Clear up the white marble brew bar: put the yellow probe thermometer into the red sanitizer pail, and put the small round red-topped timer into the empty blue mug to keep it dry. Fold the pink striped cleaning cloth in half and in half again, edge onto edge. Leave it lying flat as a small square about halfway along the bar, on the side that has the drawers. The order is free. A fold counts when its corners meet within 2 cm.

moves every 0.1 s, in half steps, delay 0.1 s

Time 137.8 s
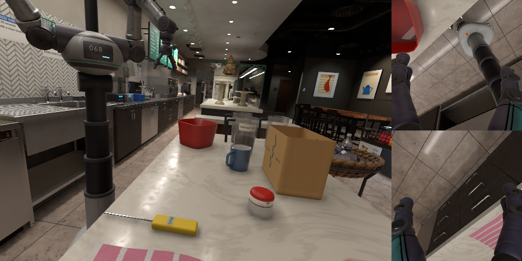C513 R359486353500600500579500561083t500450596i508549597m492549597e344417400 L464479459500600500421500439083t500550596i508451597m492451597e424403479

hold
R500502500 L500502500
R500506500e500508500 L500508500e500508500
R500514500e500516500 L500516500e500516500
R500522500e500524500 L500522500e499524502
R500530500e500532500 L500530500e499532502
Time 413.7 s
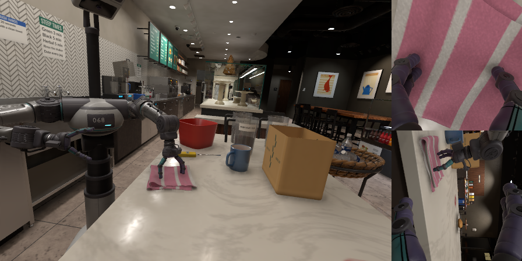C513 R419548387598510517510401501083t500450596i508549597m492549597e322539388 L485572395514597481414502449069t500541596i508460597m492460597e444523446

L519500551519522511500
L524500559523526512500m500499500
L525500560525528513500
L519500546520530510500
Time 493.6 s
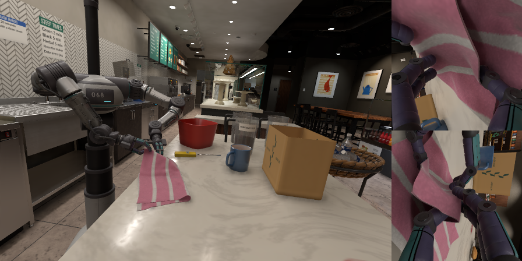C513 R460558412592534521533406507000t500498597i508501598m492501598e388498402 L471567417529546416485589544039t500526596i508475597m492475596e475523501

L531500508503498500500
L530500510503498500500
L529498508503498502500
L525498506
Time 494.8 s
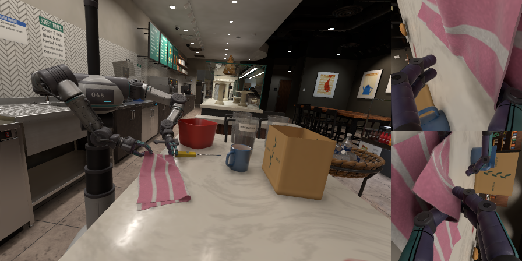C513 R461561412592534521533406507000t500498597i508501598m492501598e389502402 L483567421531551420482586548039t500526596i508475597m492475596e476519504

R504512501 L509500504
R504512501 L510500503
R504512501 L510498503
R503510500 L510498503502500501500
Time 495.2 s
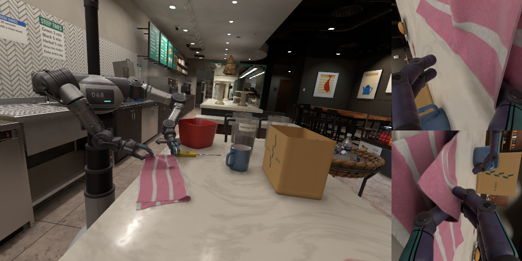C513 R462563412592534521533406507000t500498597i508501598m492501598e389504403 L485567422531551420482586548039t500526596i508475597m492475596e476519505

R502508501 L508500503
R500504500
hold
hold
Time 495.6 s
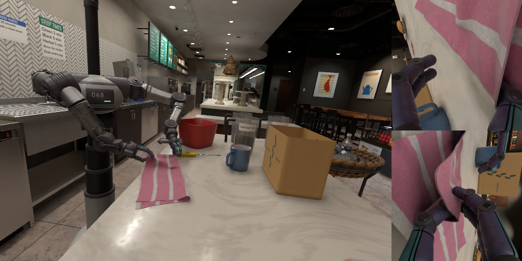C513 R462565412592534521533406507000t500498597i508501598m492501598e390506403 L486567422531552420482586548039t500526596i508475597m492475596e476518505

R500500500
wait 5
R499502502
R495504504
R494506505499500502500
R494508505
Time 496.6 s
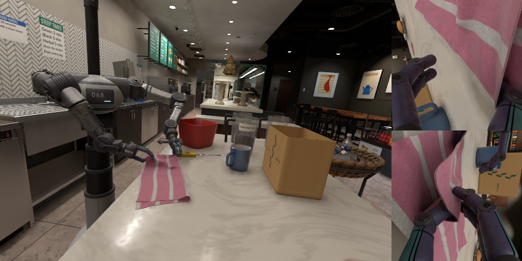C513 R461566412592534521533406507000t500498597i508501598m492501598e390506403 L486567422531552420482586548039t500526596i508475597m492475596e476518505

R492508507500500503500
R491508509500500503500
R492508507
R492508507499500502500
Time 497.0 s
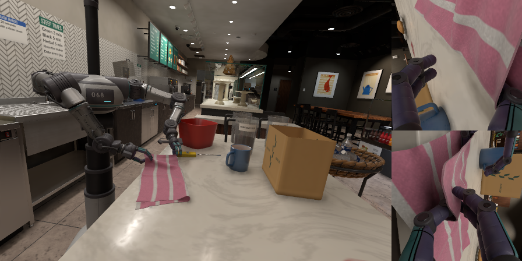C513 R460568414591536521535407507000t500498597i508501598m492501598e390506403 L486567422531552420482586548039t500526596i508475597m492475596e476518505

R494508505
R495506504499500502500
R498502503
hold
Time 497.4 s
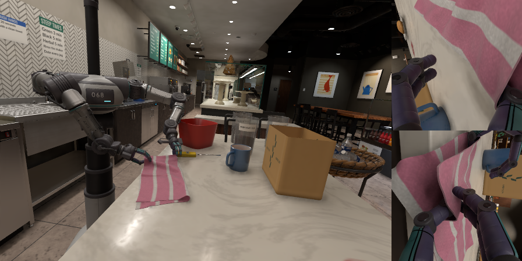C513 R459569415591537520536407508000t500498597i508501598m492501598e390507403 L486567422531552420482586548039t500526596i508475597m492475596e476518505

hold
Lt500501501
Lt500499500i500501500m500501500
L502500501502500501500t500495500i500504500m500503500
R498500499 L503502502504500501500t500499500i500501500m500501500
R498502499500500503500 L505502504508500503500t500499500
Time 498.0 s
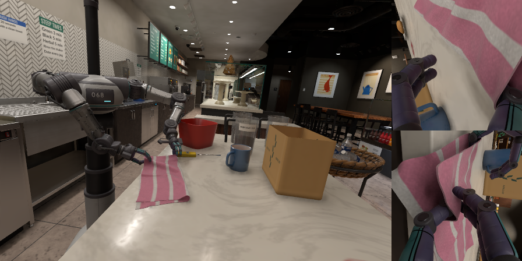C513 R459569415591537520536407508000t500498597i508501598m492501598e390507403 L487567422530552420481585549036t500524596i508477597m492476596e476518505

L505502504509500504500t500495499i500504499m500504499
L503504502508500503500t500499500i500501500m500501500
L502506501507500500500t500496500i500505500m500504500
R499500502 L500504503t500496501i500504501m500504501
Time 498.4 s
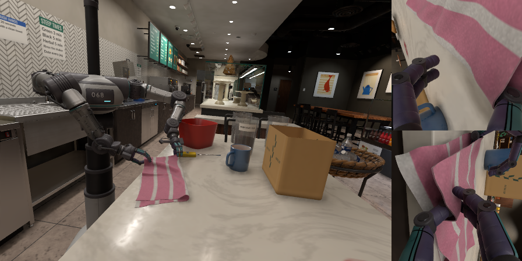C513 R459570415590538521537408508000t500498597i508501598m492501598e390506404 L487568423529558424479582554031t500521596i508479596m492478596e477516503

R499502502499500502500 L499504504504500501500i500505500
L499504504503500502500t500495500i500505500m500504500
R498500499 L498504503503500502500t500494500i500505500m500505500
R498500499 L498504503504500501500t500494500i500505500m500505500
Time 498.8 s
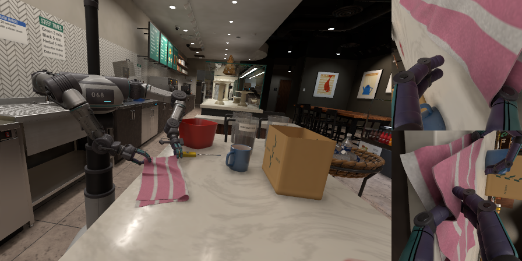C513 R459570415590539520538408508000t500498597i508501598m492501598e390506404 L487569423529560425479580556023t500517596i508483597m492482597e477515503

R500500500500500503500 L498504503504500501500t500495500i500505500m500505500
R500502500 L498502503504500501500t500495500i500505500m500505500
L499504504504500501500t500494500i500505500m500505500
L500504503503500502500t500495500i500505500m500505500
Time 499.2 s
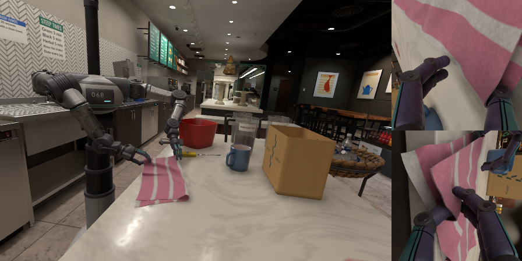C513 R459570415589540520539408508000t500498597i508501598m492501598e390506404 L487570424528562427478578558011t500511596i508489597m492488597e477514503

L499502502503500502500t500494500i500505500m500505500e500500500
R500500500499500502500 Lt500494500i500505500m500505500e499504504
Lt500494500i500505500m500505500
Lt500494500i500506500m500505500
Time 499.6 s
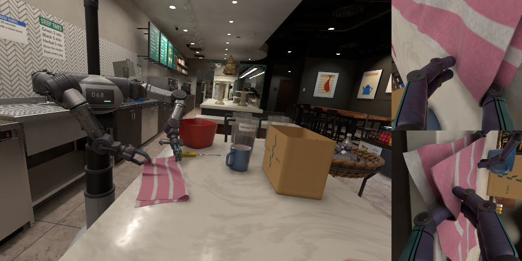C513 R459570414589541520540409509000t500498597i508501598m492501598e390506404 L487571425527564429477577560000t500504597i508494597m492493597e477515503

Li500507499m500506499
Li500508499m500507500
Lt500496498m500507499
Rt500517489 Lt500492496i500507497m500505498
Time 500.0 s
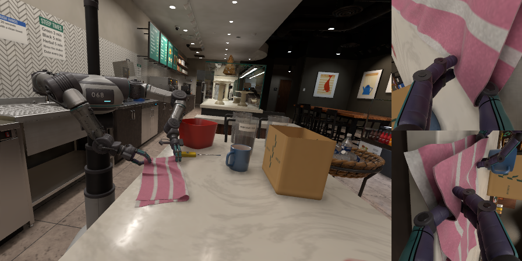C513 R459570414589541520540409509000t500498597i508501598m492501598e390506404 L487571425527564428477577560000t500504599i508496599m492497599e477515503

Rt500512492i500488493m500489494 Lt500485492i500512494m500510495
R500498500501500498500t500506497i500494497m500495497 Lt500479488i500516491m500513492
R500496500t500498499i500502498m500503499 Lt500478486i500518490m500515491
R500494500500500497500t500500499i500500498m500501499
R502494501500500497500t500496500i500503498m500504499
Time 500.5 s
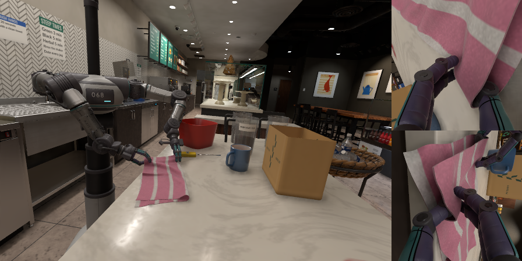C513 R459570414590540520539408508000t500498596i508503598m492502597e390506404 L487571425527564428477577560000t500503598i508496599m492498597e477515503

R502494501t500498500i500500498m500502499
R502494501501500498500t500494500i500503498m500506499
R500494500t500497500i500502499m500503499
R497494500500500497500t500495500i500505500m500505500
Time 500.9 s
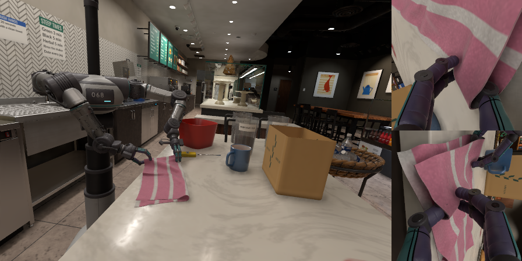C513 R459569415590538520538408508001t500493596i508505596m492506596e390506404 L487571425527564428477577560000t500503598i508497598m492498597e477515503

R494496498501500496500t500498500i500503501m500502501
R486496495t500495500i500506501m500505501
R479498492501502498500t500498500i500503501m500502501
R474498491t500495500i500505500m500505500
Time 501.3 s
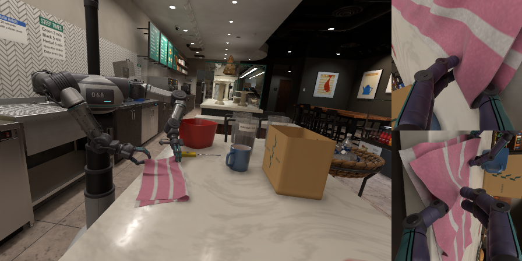C513 R457568414591536520536407507010t500489596i508510597m492510597e389505402 L487571425527564428477577560000t500503598i508497598m492498597e477515503

R474498491500502497500t500498500i500502500m500502500
R476498492500504497500t500495500i500505500m500505500
R476498492t500499500i500502500m500502500
R475500494501502498500t500496500i500505500m500505500
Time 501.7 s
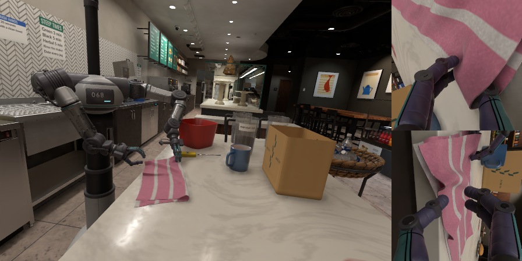C513 R451568412592535518535406507018t500485596i508514597m492514597e386503400 L487571425527564428477577560000t500503598i508497598m492498597e477515503

R475502497501502496500t500499500i500502500m500502500
R476508502501506496500t500495500i500504500m500505500
R479514509501510498500t500498500i500501500m500501500
R484516515501512498500t500495500i500504500m500504500
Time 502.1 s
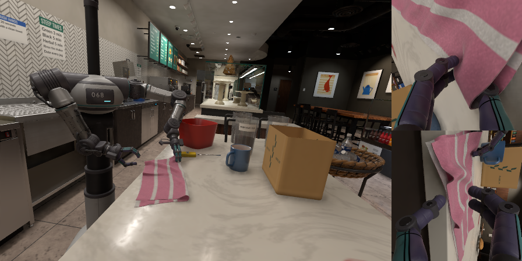C513 R447569411593533515533406505023t500483596i508517597m492517597e385504398 L487571425527564428477577560000t500503598i508497598m492498597e477515503

R489516522500512497500t500499500i500502500m500501500
R497516528500510497500t500496500i500505500m500505500
R502514531500508497500t500499500i500502500m500502500
R504510528500508497500t500495500i500504500m500505500
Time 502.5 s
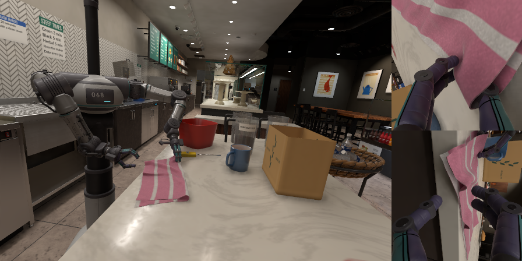C513 R445573417595531507531405502031t500479596i508521597m492521597e387509400 L487571425527564428477577560000t500503598i508497598m492498597e477515503

R502508521500506500500t500495500i500505500m500505500
R501504513i500504500m500504500
hold
hold
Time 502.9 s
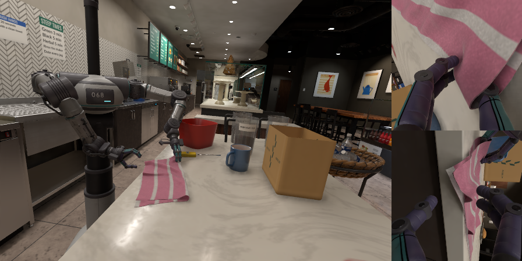C513 R446574420595531505531405501039t500475596i508524597m492525597e388510402 L487571425527564428477577560000t500503598i508497598m492498597e477515503

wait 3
R507502500500502497500
R515504503
R524504508500502497500
R527504510501504496500
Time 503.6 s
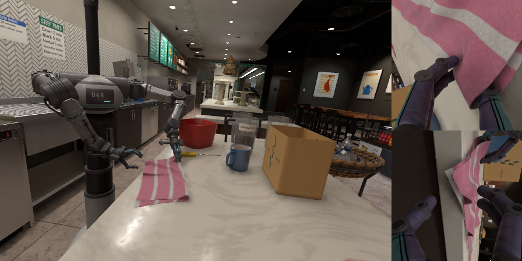C513 R447574420595530504530405501040t500474596i508525597m492525597e389511402 L487571425527564428477577560000t500503598i508497598m492498597e477515503

R529504508501504496500
R527504507500504497500
R525502503
R523498502t500501500
